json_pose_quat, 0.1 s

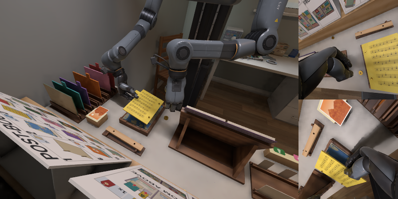R 471 -77 88, -13 96 -27, 5 -26 -96, 0, tips 17 39 123, 24 52 125, 6 53 124, -14 43 57. L 447 96 141, -39 -20 -90, -71 -55 43, 10, tips 17 -33 124, 25 -60 124, 6 -61 125, -14 -61 121. Base. Camera 861 274 513, -64 -43 -64, -61 79 8
{"right": {"position": [0.471, -0.077, 0.088], "rotation": [0.605, -0.793, -0.060, 0.034], "gripper": 0.000, "thumb": [0.017, 0.039, 0.123], "index": [0.024, 0.052, 0.125], "middle": [0.006, 0.053, 0.124], "ring": [-0.014, 0.043, 0.057]}, "left": {"position": [0.447, 0.096, 0.141], "rotation": [0.182, 0.870, -0.438, -0.135], "gripper": 0.010, "thumb": [0.017, -0.033, 0.124], "index": [0.025, -0.060, 0.124], "middle": [0.006, -0.061, 0.125], "ring": [-0.014, -0.061, 0.121]}, "base": [0.000, 0.000, 0.000]}

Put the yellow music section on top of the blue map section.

{"right": {"position": [0.471, -0.076, 0.081], "rotation": [0.594, -0.802, -0.061, 0.033], "thumb": [0.023, 0.073, 0.105], "index": [0.022, 0.030, 0.113], "middle": [0.006, 0.040, 0.117]}, "left": {"gripper": 0.011, "thumb": [0.016, -0.033, 0.124], "index": [0.024, -0.060, 0.124], "middle": [0.006, -0.060, 0.124], "ring": [-0.013, -0.061, 0.121]}}
